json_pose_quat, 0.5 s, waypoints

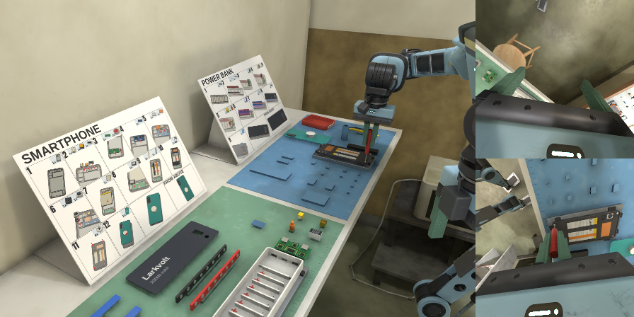R 316 -267 917, 0 0 -100, 95 -32 0, 11. L 290 390 1041, 0 0 -100, -25 97 0, 110. Base. Camera 530 855 1418, 15 -87 -46, -98 -17 0
{"right": {"position": [0.316, -0.267, 0.917], "rotation": [0.000, 0.812, 0.583, 0.000], "gripper": 0.011}, "left": {"position": [0.290, 0.390, 1.041], "rotation": [0.002, 0.128, -0.992, -0.001], "gripper": 0.110}, "base": [0.000, 0.000, 0.000]}

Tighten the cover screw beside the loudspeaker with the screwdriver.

{"right": {"position": [0.315, -0.267, 0.916], "rotation": [-0.001, 0.990, 0.144, 0.001], "gripper": 0.004}, "left": {"position": [0.290, 0.389, 1.041]}}
